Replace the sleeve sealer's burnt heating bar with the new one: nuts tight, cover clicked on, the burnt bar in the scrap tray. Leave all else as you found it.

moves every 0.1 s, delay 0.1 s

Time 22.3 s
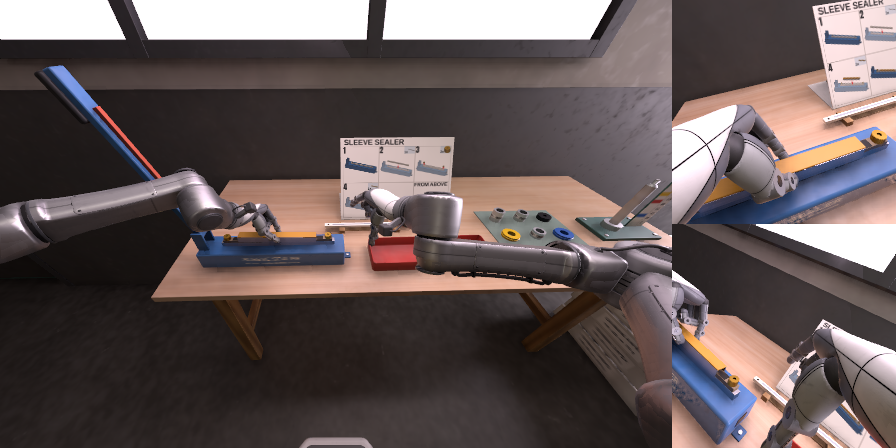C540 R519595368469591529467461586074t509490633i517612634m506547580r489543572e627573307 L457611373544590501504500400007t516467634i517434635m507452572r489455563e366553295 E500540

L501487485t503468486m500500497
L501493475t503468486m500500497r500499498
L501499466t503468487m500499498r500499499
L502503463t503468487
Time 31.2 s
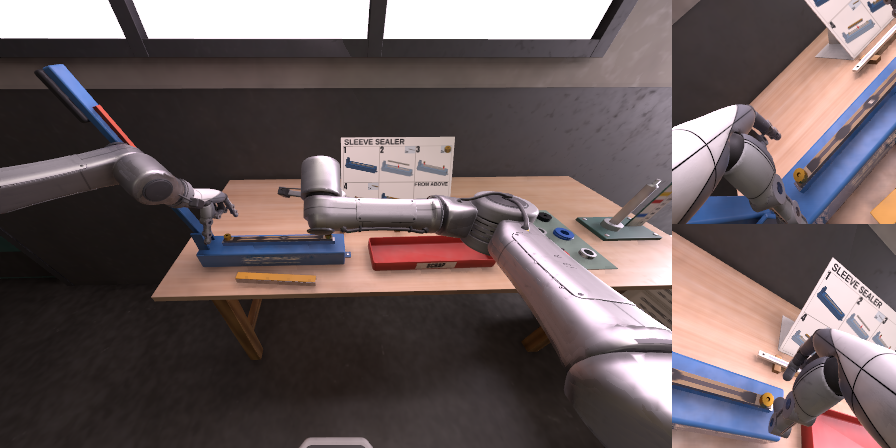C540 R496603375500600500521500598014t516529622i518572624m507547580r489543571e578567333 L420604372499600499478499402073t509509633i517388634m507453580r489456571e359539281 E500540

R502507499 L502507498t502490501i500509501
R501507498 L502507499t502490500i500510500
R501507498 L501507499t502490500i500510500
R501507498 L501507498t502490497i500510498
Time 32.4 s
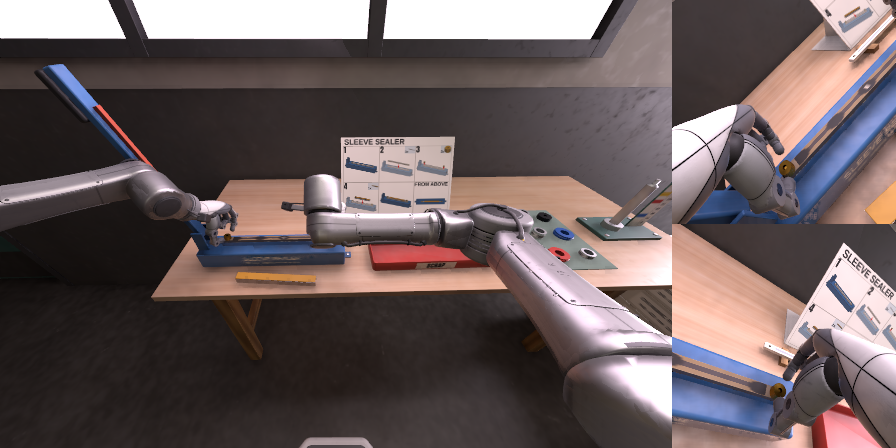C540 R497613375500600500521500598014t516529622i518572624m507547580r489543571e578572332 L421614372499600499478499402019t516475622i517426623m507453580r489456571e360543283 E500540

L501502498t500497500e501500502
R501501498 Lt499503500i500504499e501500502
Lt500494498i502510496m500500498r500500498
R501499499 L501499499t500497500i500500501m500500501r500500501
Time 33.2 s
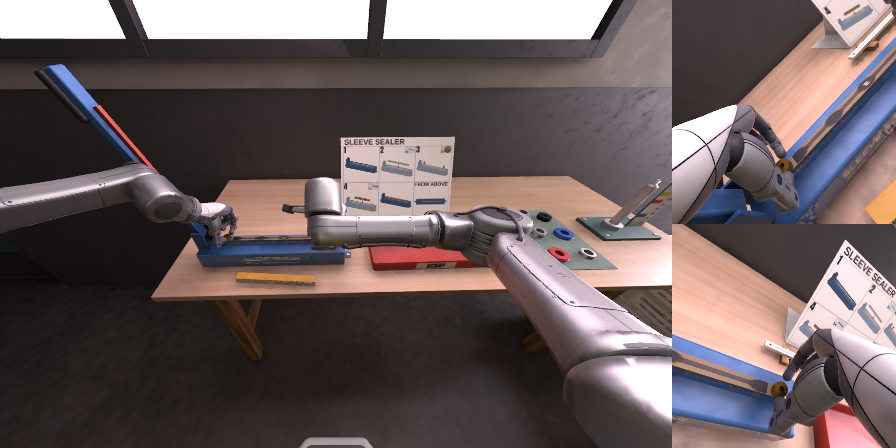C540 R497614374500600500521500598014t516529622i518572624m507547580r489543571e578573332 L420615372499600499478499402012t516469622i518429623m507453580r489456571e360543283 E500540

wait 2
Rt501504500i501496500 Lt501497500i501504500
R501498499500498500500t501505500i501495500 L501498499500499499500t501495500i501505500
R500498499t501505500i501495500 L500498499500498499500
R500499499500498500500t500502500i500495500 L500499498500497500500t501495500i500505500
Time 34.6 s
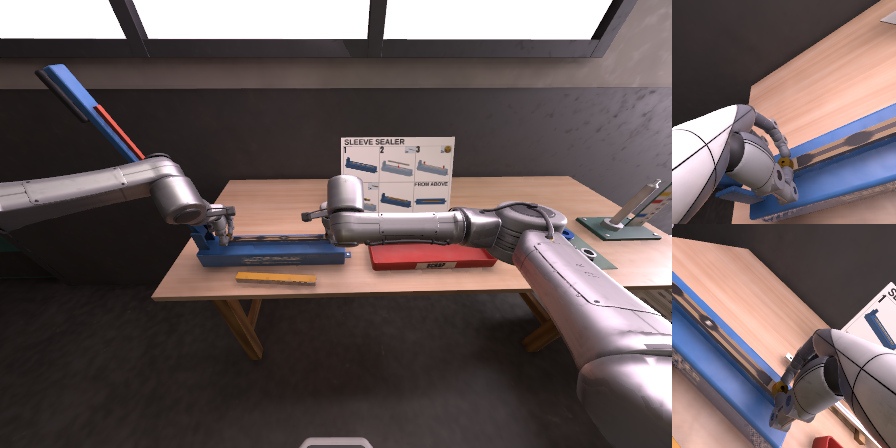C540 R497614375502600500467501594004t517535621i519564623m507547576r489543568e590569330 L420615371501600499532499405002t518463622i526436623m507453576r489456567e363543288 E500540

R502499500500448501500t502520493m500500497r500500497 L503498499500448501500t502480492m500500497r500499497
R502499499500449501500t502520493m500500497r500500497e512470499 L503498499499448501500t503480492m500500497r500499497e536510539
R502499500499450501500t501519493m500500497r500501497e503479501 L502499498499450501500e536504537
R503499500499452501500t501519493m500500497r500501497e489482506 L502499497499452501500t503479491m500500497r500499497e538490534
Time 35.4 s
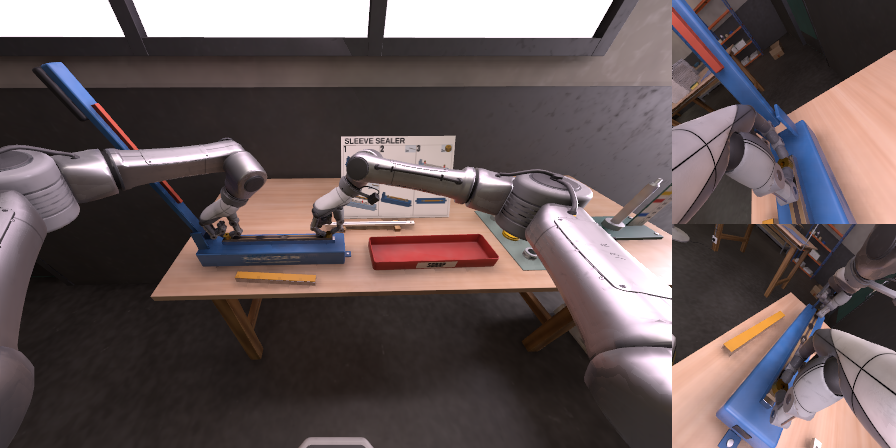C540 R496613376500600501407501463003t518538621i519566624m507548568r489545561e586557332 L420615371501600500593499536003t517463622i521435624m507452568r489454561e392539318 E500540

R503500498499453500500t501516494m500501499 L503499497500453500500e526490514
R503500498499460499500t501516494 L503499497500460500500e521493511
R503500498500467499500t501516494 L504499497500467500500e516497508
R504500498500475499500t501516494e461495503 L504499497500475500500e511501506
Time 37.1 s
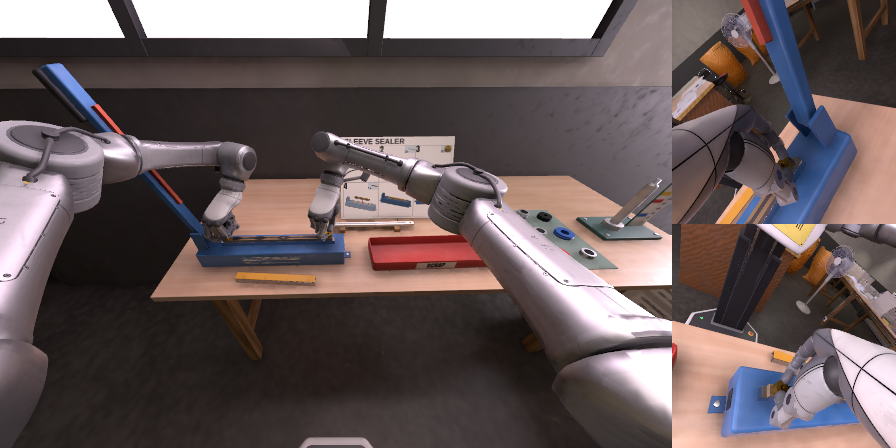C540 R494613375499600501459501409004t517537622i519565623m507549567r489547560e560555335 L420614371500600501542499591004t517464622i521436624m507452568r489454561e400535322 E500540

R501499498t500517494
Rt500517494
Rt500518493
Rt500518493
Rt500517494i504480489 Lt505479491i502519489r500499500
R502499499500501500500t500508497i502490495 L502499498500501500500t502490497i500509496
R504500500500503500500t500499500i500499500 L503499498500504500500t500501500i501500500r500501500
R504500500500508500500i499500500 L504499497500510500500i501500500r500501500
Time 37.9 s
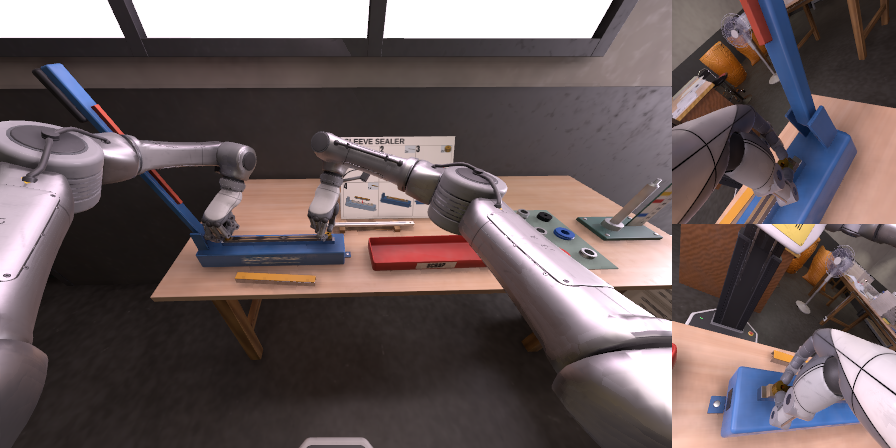C540 R494613375500600501457501409004t517537622i519565624m507549567r489547560e561555335 L420614371500600501543499591004t517464622i519436624m507452568r489453560e401534322 E500540

R504500500500516500500t500499500i500500499 L503499497500516500500t500501500i501499500
R503500499500525500500t500499500i500500499 L503499498500525500500i500499500
R502500499500535501500t500498500i500500499e537503497 L502499498500535500500t500500499i500498500
R502499500500544501500t499495500i499504500m500500501r500499501 L501499498500545500500t499504500i499494500m500500501r500500501
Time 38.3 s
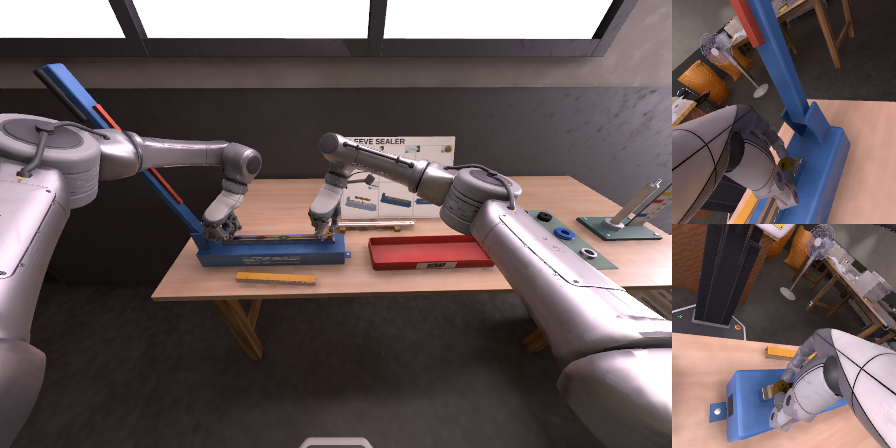C540 R495613376501600501439501421007t517535622i518568624m507549567r489547560e568556335 L420614371501600501562499579007t517467623i521434624m507452568r489454560e401532322 E500540

R503499500500552501500t499495500i499504500m500499506r500498505e554494489 L501499498500551500500t499506500i498493500m500501506r500501505
R502499498500552501500i499504500m500498508r500499506 L501498498500552500500t500504500i498495500m500502508r500501506
R502498498501548502500i500501500m500498508r500499506e537476490 L500498498500548500500i498499500m500502508r500501506
R501499498501545502500m500500506r500499506 L499498499501544500500m499500506r500501506
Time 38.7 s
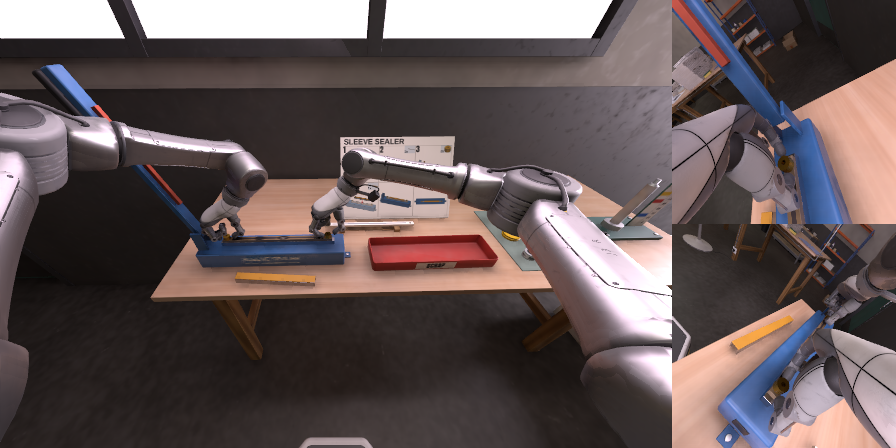C540 R495614376502600500402502480013t516530622i518572624m507547572r489545565e588553332 L420615371501600500598499519015t516471622i519427624m507453573r489455565e396523317 E500540

R501499498501542502500m500500505 L499499499501541500500t500499500
R500499497501539502500r500499503e510491496 L500499499500539500500m500499503r500501503e482490483
R500500496501539501500m500500502 L501499500500539500500
R500500497501545501500r500500501 L501499499501545500500m500500501r500500501
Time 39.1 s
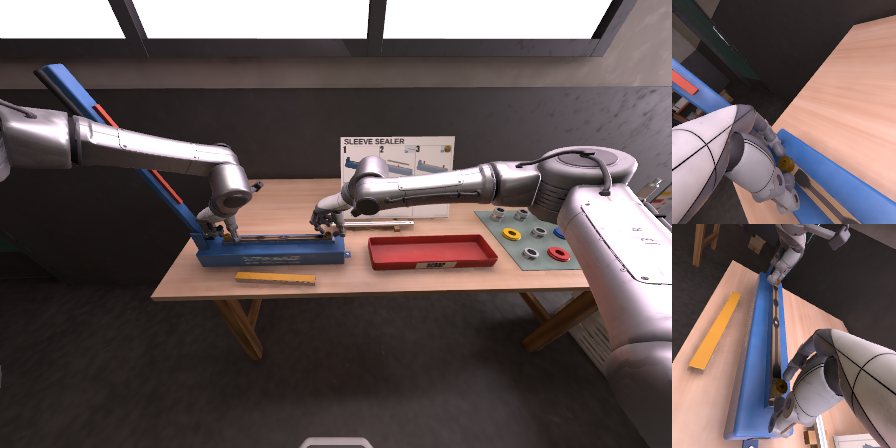C540 R496613376501600500412501548013t516530622i518572624m507547580r489544571e597544329 L420614371501600499587499450014t516470622i518428624m507453580r489457571e386517308 E500540

R500500498501552501500 L500499499501551499500
R499499498501554501500 L499498499500553499500e468499467
R499499498501553500500 L498499499500552499500
R500499499501545499500e464507511 L499499499501545499500
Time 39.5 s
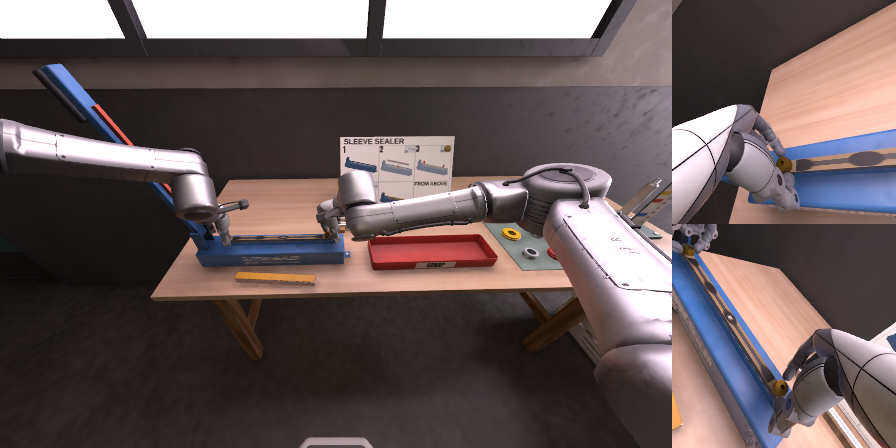C540 R496613375500600499469501595014t516530622i518572624m507547580r489544571e589554332 L420614371499600498529499404013t516470622i518428624m507453580r489457571e373516294 E500540

R501500499501536499500 L500499499501535498500
R501499499501526499500 L501498500501525498500
R502498498501517499500 L501498501501516498500
R502498498500509499500 L500498500500508499500e499501500
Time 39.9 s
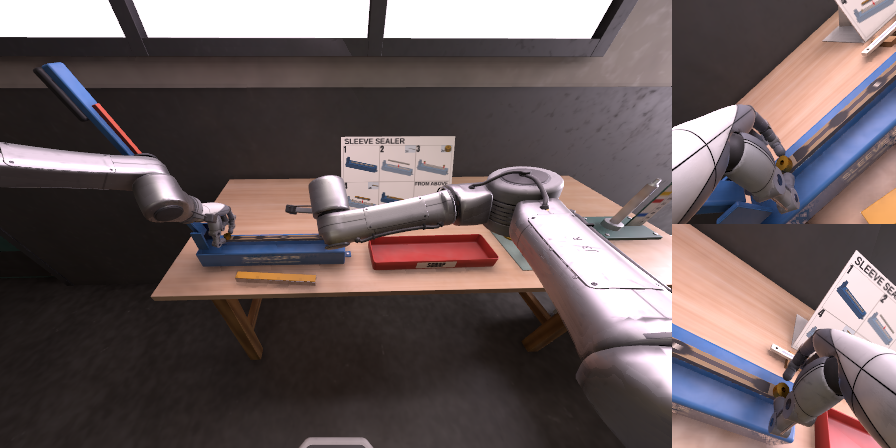C540 R496613375499600500514500599014t516530622i518572624m507547580r489544571e581555334 L420614371499600499485499401013t516470622i518428624m507453580r489457571e369517289 E500540

hold
hold
R501500499
hold
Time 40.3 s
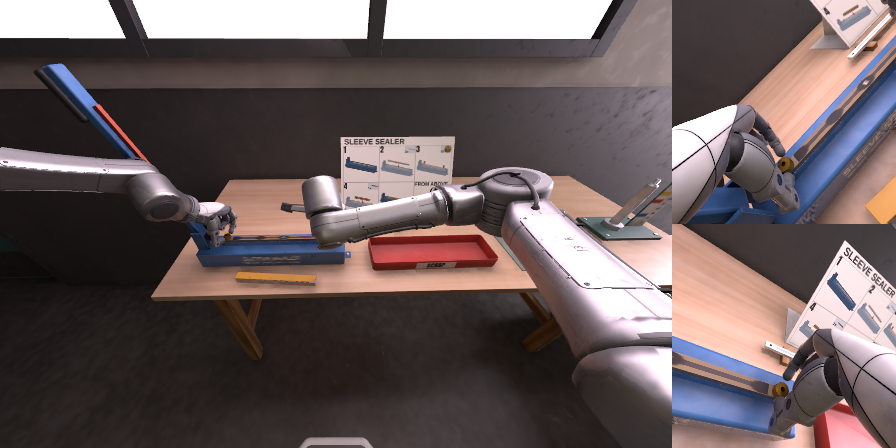C540 R496613374500600500522500598014t516530622i518572624m507547580r489544571e579555334 L420614372499600499477499403013t516470622i518428624m507453580r489457571e369517288 E500540

hold
R501499499500499500500t500502500i500497500 L502499499500499500500t500497500i500503500
R501499499500498500500t501504500i501495500 L502499499500498500500t501495500i501505500
R501499499500497500500 L502499499501498500500i501505500
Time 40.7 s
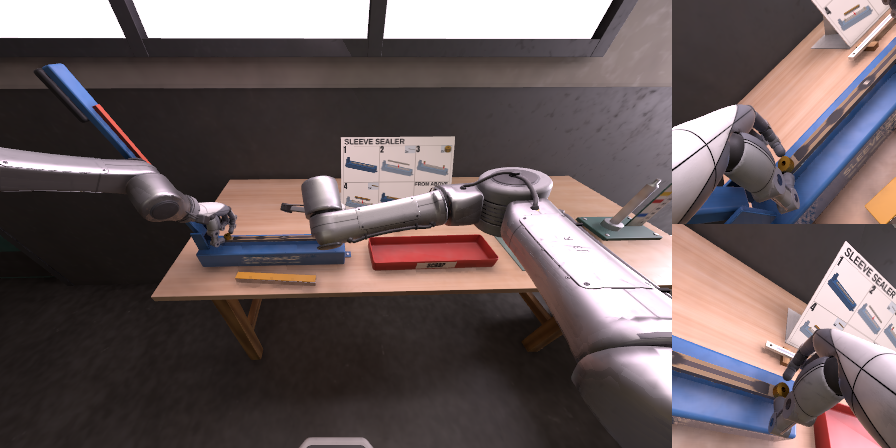C540 R496613375500600500521500598012t516530622i518571624m507547580r489544571e579555334 L420614372500600499479499402012t516469622i518429624m507453580r489457571e369517288 E500540

R501499499501497500500t501504501i501495500 L501499498501497500500t501495500i501506500
R501499499501497500500t500499500i500495500 L501499498500496500500t501495500i500505500
R501499499500495500500i500495500 L501499499500495500500t501495500i500501499
R501499499500489500500i500498500 L501499499500489500500t500497499i500505498
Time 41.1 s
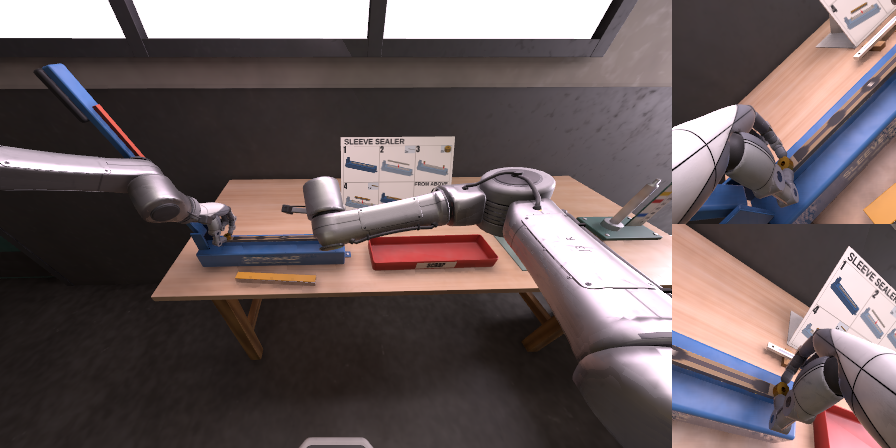C540 R496613375501600500516499599008t517532622i519565624m507547580r489544571e580555334 L420614372500600500483500401005t517464623i518433625m507453580r489457571e369517289 E500540

R501499499500481501500t501507498i501495497m500500499r500500499 L502499498499481500500t501492497i502510495m500500497r500500497
R502499499500472501500t501514497i502490495m500500497r500500497e524495494 L502499498500472501500t501486494i503516492
R502499499500463500500t502517495i503486492m500500496 L502499499500463501500t501485494i503517492m500500496r500500497
R501499499500455500500t501515496r500500497 L502498499500455501500t501485495m500500497r500500497
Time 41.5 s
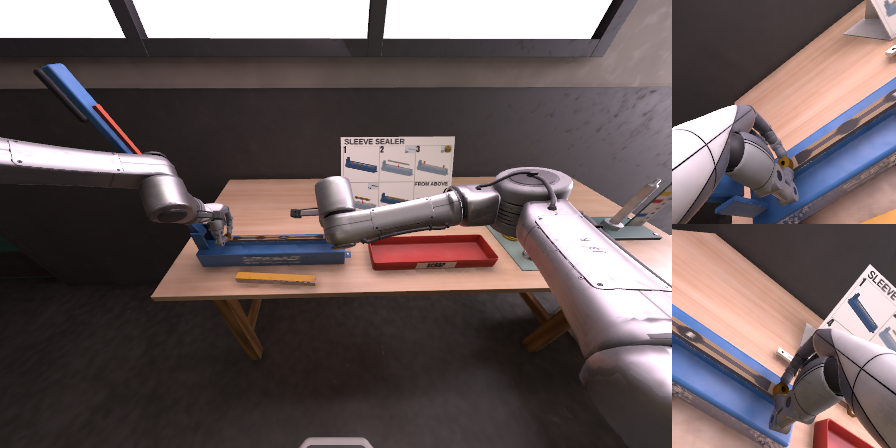C540 R496613375501600500482500598005t517534622i519564623m507547578r489544569e590553332 L420615371501600499517499401003t517463622i519434623m507453577r489457569e374516294 E500540

R501499499499450501500t501515496i502486493m500500497r500500497e527487491 L502498498500450501500t501485495m500500497r500500497e532500535
R501499499499452501500t501514496m500500497r500500497 L502499498500452501500t501485495m500500497r500500497
R501499499500456501500t501514495m500500497r500500497e506472497 L502498498499456501500t501485495m500500497r500499497
R502499499500458501500t501514495m500500497r500501497 L501498498499458501500t501485495m500500497r500499497
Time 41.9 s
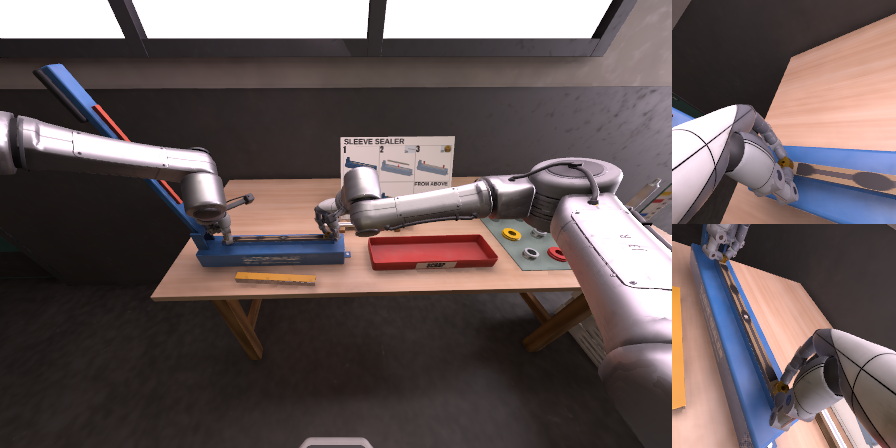C540 R496613375502600500428501570004t517536622i519564623m507547575r489544566e596547329 L420614371502600500571499429003t517463622i519435624m507453574r489456566e382516303 E500540

R502499500499460501500t501514495i503485493m500500497r500501497 L501499498499460501500t501485494m500500497r500499497
R502499501499462501500t501513496i503485493m500500497r500501497e488508505 L501499498499462501500t501485494m500500497r500499497
R501499500500462501500t501513496m500500497r500501497e488537507 L502499498499461501500t501485494m500499497
R502499500499455500500t500513496m500501498 L502499498499455500500t501485494i503515493r500499498
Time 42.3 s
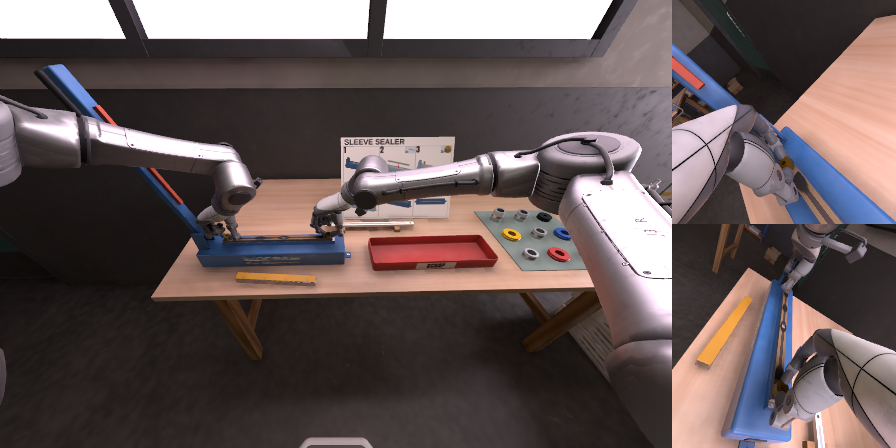C540 R496613376501600501401501510003t517536621i519565623m507547570r489545562e593545331 L420614371501600501599499489003t517464622i519435624m507453570r489455561e394521315 E500540

R502499499499449500500t500513495m500501498r500501499 L502499498499450500500t501485494r500499499
R501500498499449500500t500511496 L501499498499450500500t501485494m500499499e518519515
R501500499499453500500t500511496m500501499 L501499498500454500500t501485494r500499500
R501499498499458499500t500511496 L502498499500460500500t501485494i501514493
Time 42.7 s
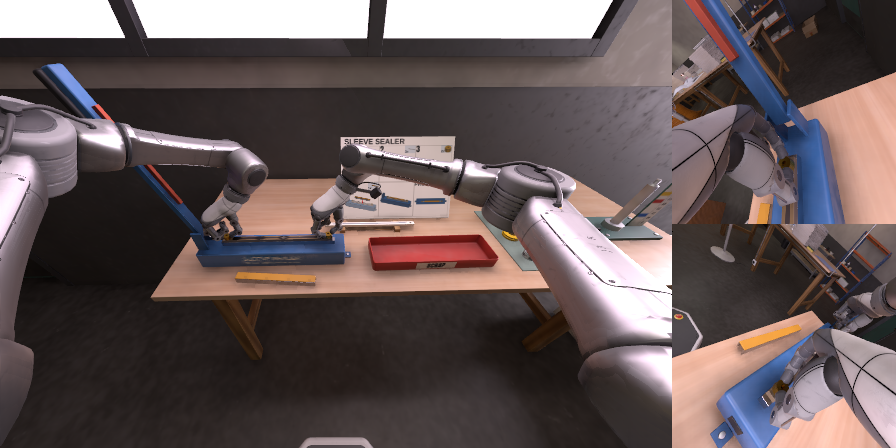C540 R495613376499600502418500442003t518537621i519566624m507548568r489546561e576554334 L420614371501600500581499558004t517464622i520435624m507452568r489454560e400528321 E500540

R502500498499465499500t500511496e448498506 L501498499500466500500t501485494
R502500499499473499500t500511496 L502499499500474500500t501484494
R503499499500481499500t500511496 L502498498500482500500t502484494
R503500499500490499500t500511497 L502498498500491499500t501484494
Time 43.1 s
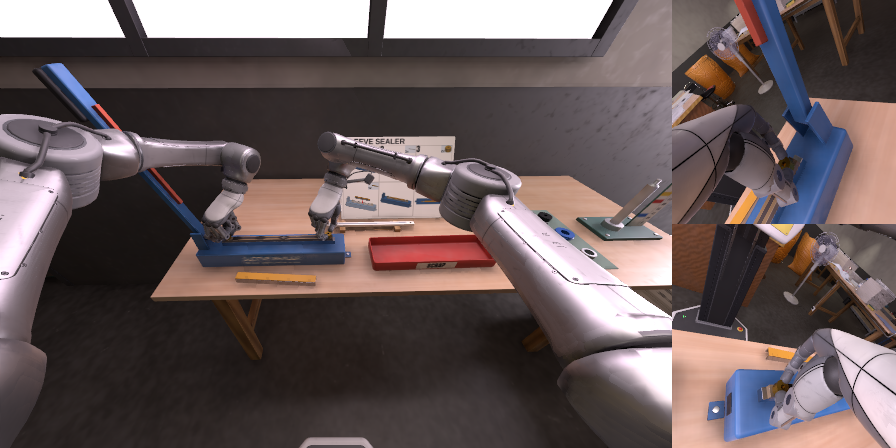C540 R495613376499600501451500413004t518537621i519565624m507549568r489546561e563553336 L421614371500600500549500587004t517464622i519436623m507451568r489453560e401533322 E500540

R503500499t500511497 Lt501484494
Rt500511497 L502498498501500500500t501484494
Rt500511496 Lt501484494
Rt500511496 Lt501484494
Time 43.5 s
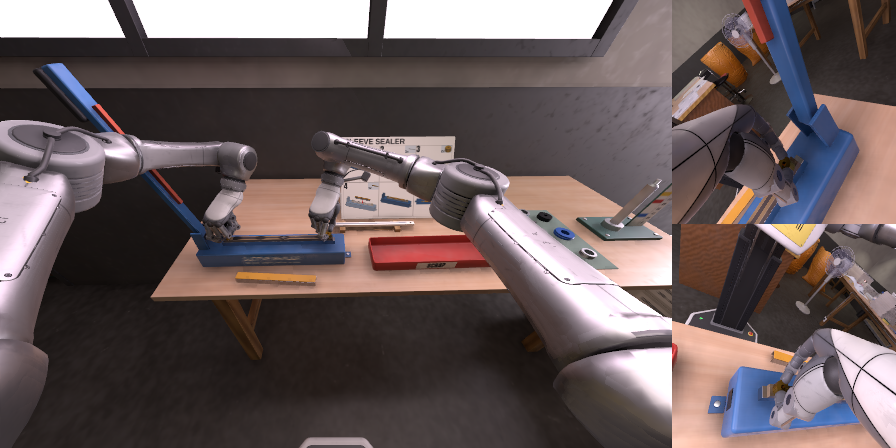C540 R494613375499600501458500409004t518537621i519565624m507549568r489546561e560553336 L421614371501600501541499591004t517464622i519436623m507451568r489453560e401534322 E500540

R502499498500500500500t500511496 L501499499500500500500t501484494
Rt500511497 Lt502484494
Rt500512496i503483491 Lt502484494
Rt500512496 Lt501484494
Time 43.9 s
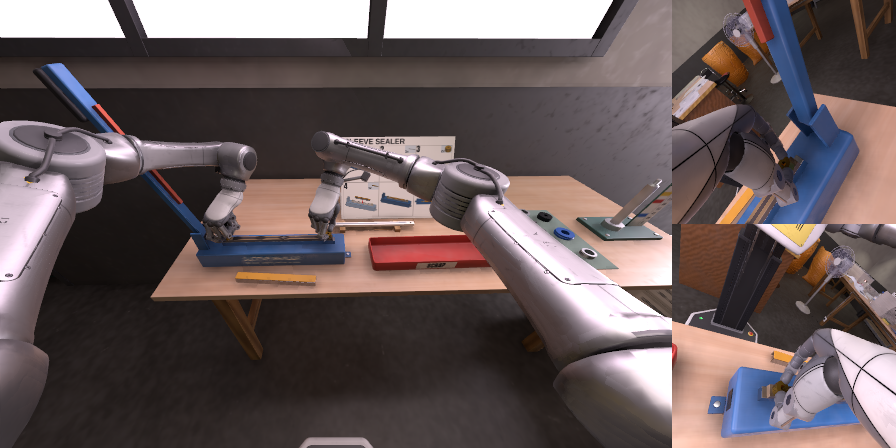C540 R494613375499600501458500409004t517537621i519565624m507549568r489546561e560553336 L420614371501600500541500591004t517464622i519436623m507451568r489453560e401535322 E500540

R501499498t500512496 L501499499500500500500t502484494
R502499498t500512496 Lt502484494
Rt500512496 Lt501484494
Rt501512496 Lt501484494
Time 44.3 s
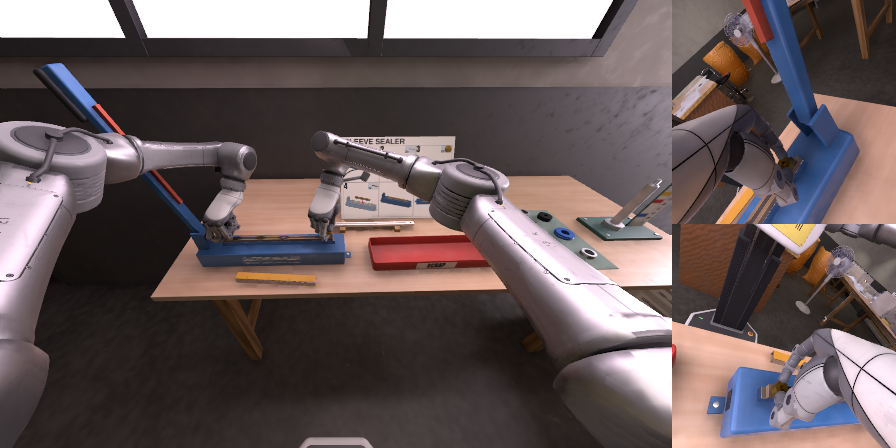C540 R494613375499600501458500409004t517536621i522564624m507549568r489546561e560553336 L420614371501600500540500591004t517464622i519436623m507451568r489453560e401535322 E500540

Rt501512496 Lt501485495i502513494
R503500499500501500500t500506498i499492496 L502498498501502500500t501493498i501507498
R504500499500503500500t500499500i500499500 L502498498501505500500t500501500i500501500
R504500500500509500500i500501500 L502499498501510500500i500499500
R504500500500516500500t500499500 L502499498500516500500
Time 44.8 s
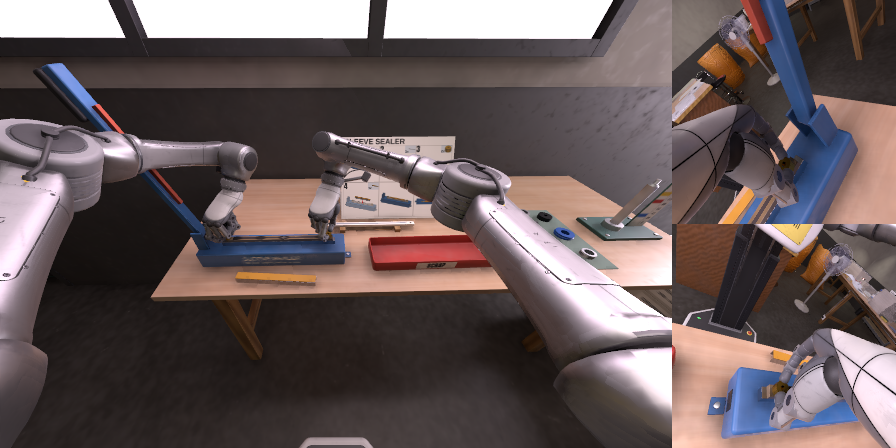C540 R494613375499600501455500411006t517535621i521566624m507549568r489546561e561553336 L421614371501600501545499589006t517465622i519435624m507451568r489453560e401534322 E500540

R503500499500525500500t500499500i501500499 L502499499500526500500t500500499i500499499
R503500499500535500500t500498500i501500499e537499497 L501499499500535501500t500501500i500499500
R502500500500544501500t499495500i500504499m500500501r500500501 L501498498501544501500t499505500i499495500m500500501r500501501
R502499500500552501500i498505499m500499506r500498505e552489490 L500498498501551500500i499495499m500501506r500502505
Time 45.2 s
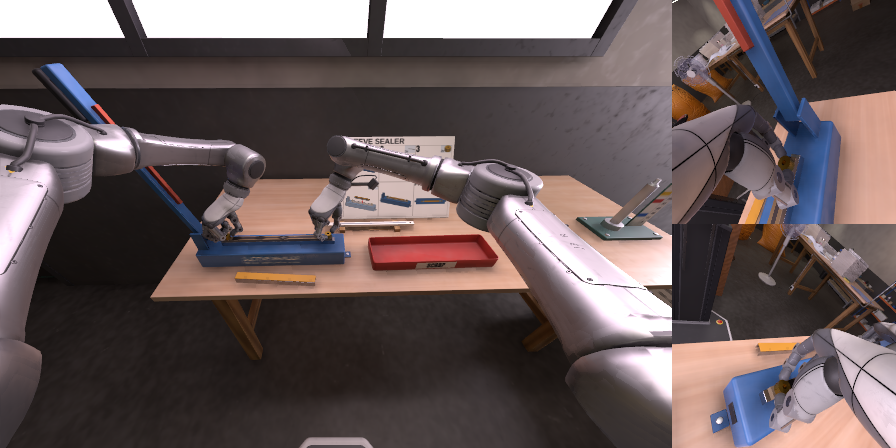C540 R495613376501600501417502444010t517533621i523569624m507549568r489546561e578552334 L420614371501600500584499554009t517467622i518431624m507451568r489453560e399527320 E500540

R502499499500552501500i495505499r500499506 L500498499500550500500i499495499m500502508r500501506
R501498498501546502500t500499501m500500506r500499506e533473490 L500498498500545501500t500501500i500498499m500502508r500501506e489483489
R501498498501542502500i497500501m500500506r500499506 L500498499501541500500i500500501m500500506r500501506
R501499497501539502500m500500506 L500499499501538500500m500500505
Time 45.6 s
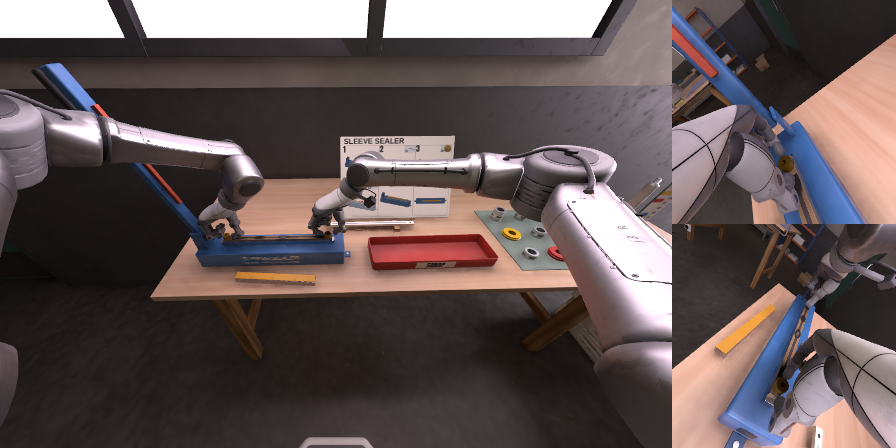C540 R496613376502600500401502512015t516530622i518574623m507548575r489544568e592541330 L420614371501600500599499487014t516470622i518427623m507453577r489455568e393520314 E500540

R500500496500537501500i500498500m500499505r500499503e512498495 L499499499500537500500r500501503
R499499496500536501500e513532497 L500499499500536500500i500501500
R500500498501542501500e509548498 L500499499501540500500r500500501e489499489
R501500499502551501500 L500499500501549499500r500500501
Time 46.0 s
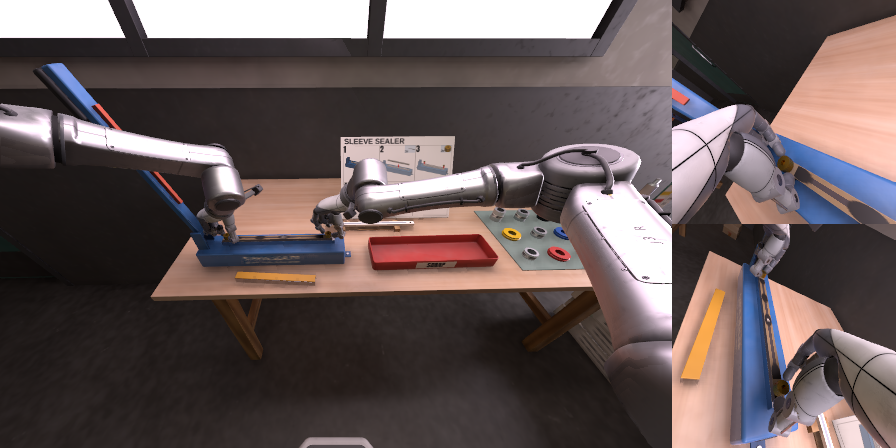C540 R496613375502600499423502564013t516530622i518572623m507547580r489543571e597548329 L420615371500600499576500435014t516470622i518428624m507453580r489456571e385516306 E500540

R500499498502555501500 L499498499501554498500
R498499497501554500500 L497499497501553499500
R499499498501548500500e465509511 L498499499501547499500
R500499499501539499500 L500499500500538499500
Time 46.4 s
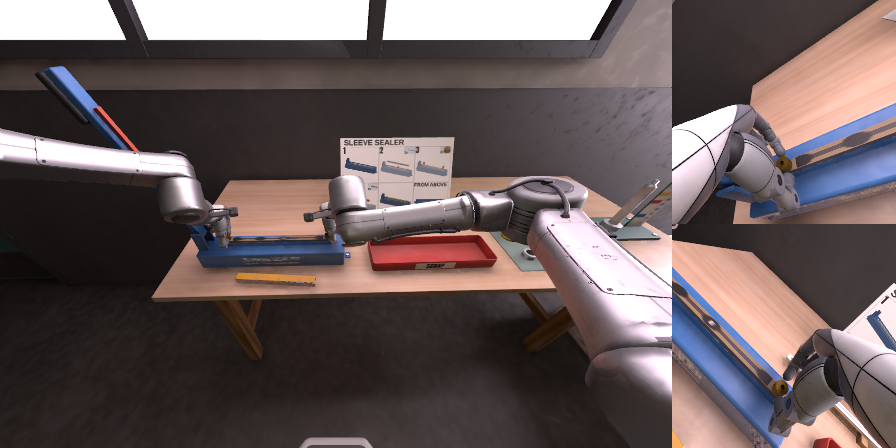C540 R496613375499600499489501599013t516530622i518572623m507547580r489543571e588557332 L420615371499600499509499400013t516470622i518428624m507453580r489456571e372516293 E500540

R501499500501529499500e470500508 L501498501500528498500
R501499499501520499500e479496505 L501498500501518498500
R501499498500511499500 L500498500501510498500
R501499498500505499500
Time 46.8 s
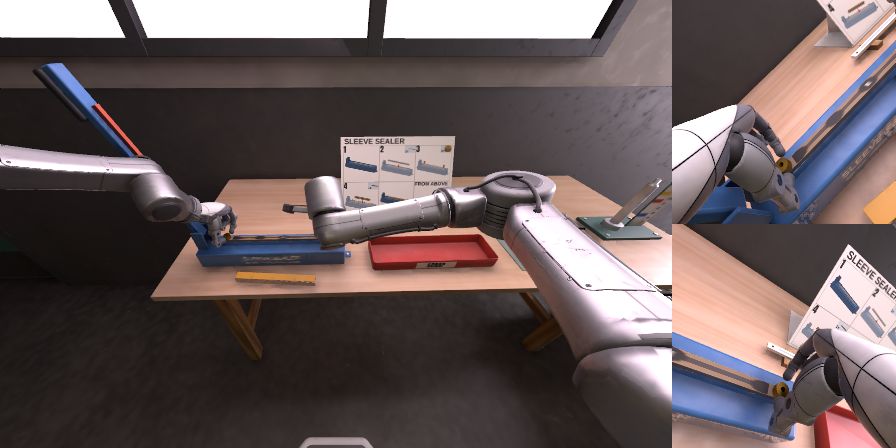C540 R496613374500600500521500598013t516530622i518572623m507547580r489543571e579556334 L420614371499600499478499402013t516470622i518428624m507453580r489456571e369518288 E500540

hold
hold
R501499499500498500500t500502500i500499500 L501499499500499500500t500499500i500502499
Rt501505500i501496500 L501499499500498500500t501496501i501506500
